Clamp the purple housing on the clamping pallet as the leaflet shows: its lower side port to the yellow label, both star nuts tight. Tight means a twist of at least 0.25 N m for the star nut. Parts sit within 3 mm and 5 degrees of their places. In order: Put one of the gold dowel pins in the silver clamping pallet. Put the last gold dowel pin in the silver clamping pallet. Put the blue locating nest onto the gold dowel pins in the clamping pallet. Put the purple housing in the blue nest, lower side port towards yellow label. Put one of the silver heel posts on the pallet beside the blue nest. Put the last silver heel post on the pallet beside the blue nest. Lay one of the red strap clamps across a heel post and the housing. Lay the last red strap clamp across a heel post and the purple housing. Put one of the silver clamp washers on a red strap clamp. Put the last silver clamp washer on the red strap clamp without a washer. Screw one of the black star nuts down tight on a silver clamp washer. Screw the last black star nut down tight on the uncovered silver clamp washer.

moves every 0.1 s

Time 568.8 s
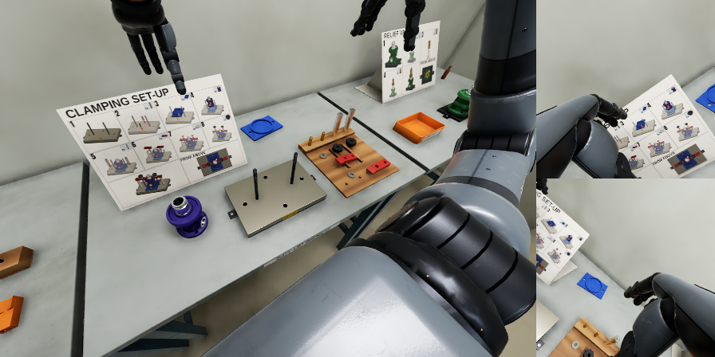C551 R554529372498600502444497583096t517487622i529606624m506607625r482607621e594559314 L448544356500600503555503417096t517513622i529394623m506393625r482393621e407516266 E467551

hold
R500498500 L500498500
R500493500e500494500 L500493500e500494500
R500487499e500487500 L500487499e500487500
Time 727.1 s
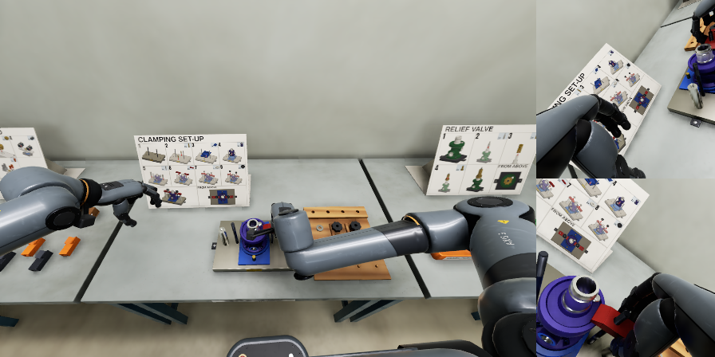C547 R504638332497600506499494600030t516522624i526569625m506569625r486543557e594577295 L410616328503600501453502412057t517490624i527416625m506416625r487460567e367548226 E496547

Rt501493500r500499505
Rr500499505
Rt500499500r500499505
Rr500499504
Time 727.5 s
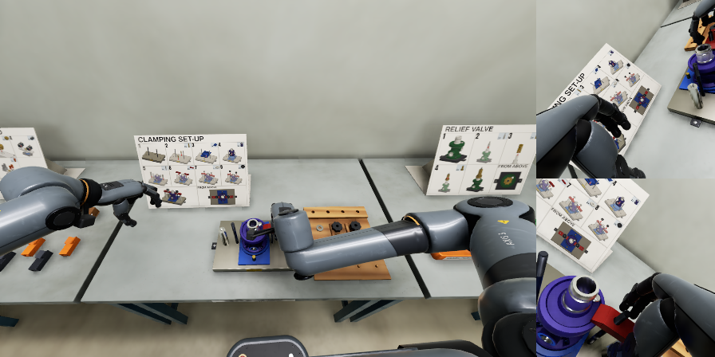C547 R504638332497600506499494600046t517515624i526578625m506578625r487541563e594577295 L410616328503600501453502412057t517490624i527416625m506416625r487460567e367548226 E496547

Rr500499503
hold
hold
R500490500
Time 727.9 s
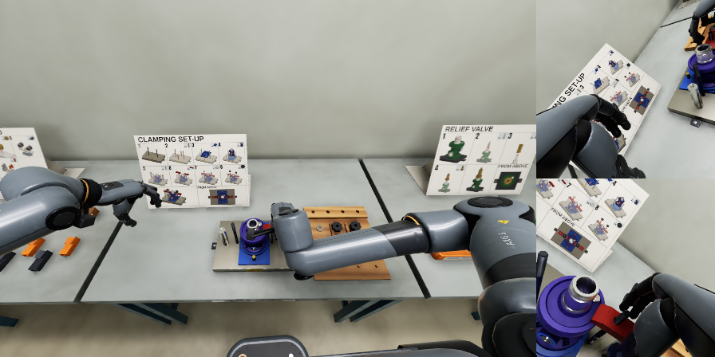C547 R504638332497600506499494600046t517515624i526578625m506578625r487540566e594577295 L410616328503600501453502412057t517490624i527416625m506416625r487460567e367548226 E496547

R501479500500498500500
R509473504500489499500
R518472510500480498500e529460488
R525482516500473498500
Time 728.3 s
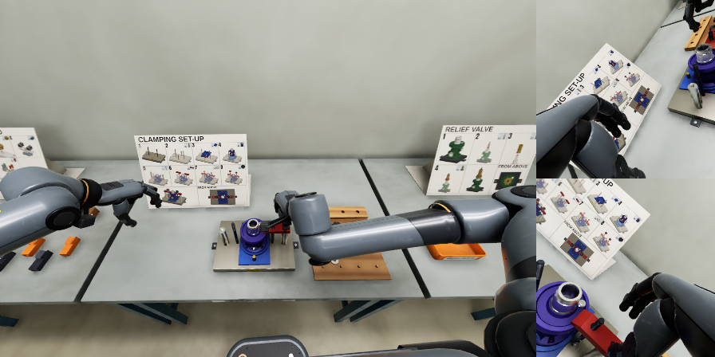C547 R509627335498600505478494597046t517515624i526578625m506578625r487540566e602567292 L410616328503600501453502412057t517490624i527416625m506416625r487460567e367548226 E496547

R528492521500470498500
R527499522500468498500
R522502520500467499500
R518503517501468499500
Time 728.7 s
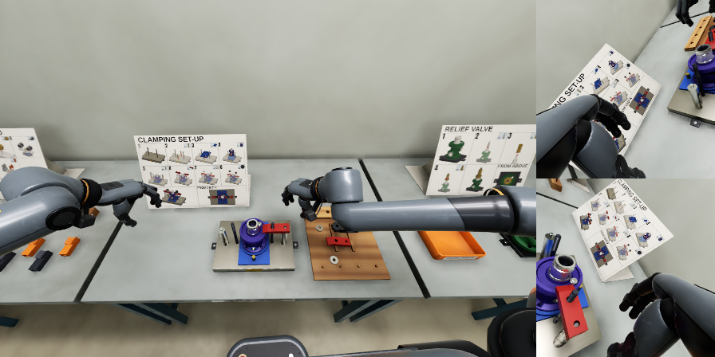C547 R518627343498600505434495575046t517515624i526578625m506578625r487540566e611553283 L409616328503600501453502412057t517490624i527416625m506416625r487460567e367548227 E496547

R516504515502469499500
R514504512501472499500e496473505
R513503509501475499500e492470509
R513502508502476499500 Le500504499
